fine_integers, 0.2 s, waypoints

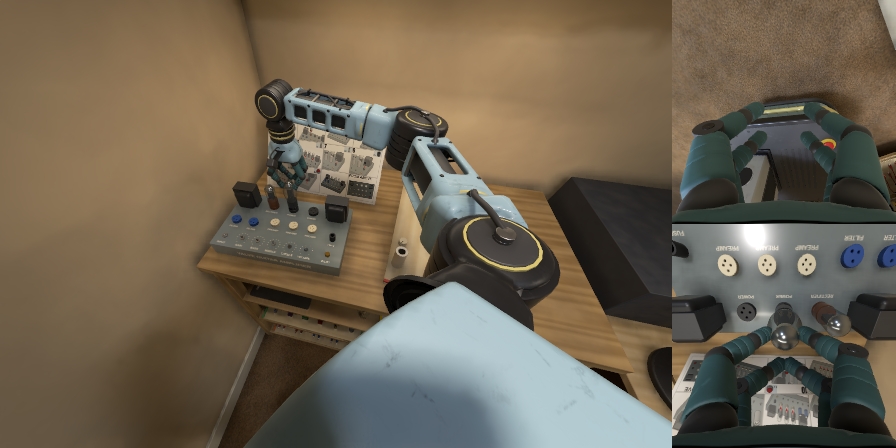R 551 -345 978, 1 0 -100, 86 51 1, 23, tips 19 -18 130, 19 21 131, -19 6 126, -19 -5 126. L 51 316 418, -10 0 -99, 98 -17 -10, 40, tips 19 28 131, 19 -28 131, -19 -28 131, -19 27 131. Base. Head -47 50. Camera 105 -57 1399, 44 -47 -77, -73 -68 0
55116,-34487,97791,15492,27245,59,2254,1877,-1798,13025,1857,2076,13058,-1857,609,12633,-1857,-477,12639,5083,31592,41783,-23535,-19771,1185,4016,1857,2805,13129,1857,-2831,13130,-1857,-2757,13138,-1857,2746,13142,0,0,0,-8216,8743

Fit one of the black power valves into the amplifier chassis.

55090,-34459,97201,15693,27244,-16,828,1873,38,12318,1857,-759,11772,-1857,-760,11791,-1857,882,11773,5084,31575,41795,-23562,-19671,1225,4007,1857,2844,13046,1857,-2786,13161,-1857,-2809,13163,-1857,2803,13165,12,5,7,-8185,8729
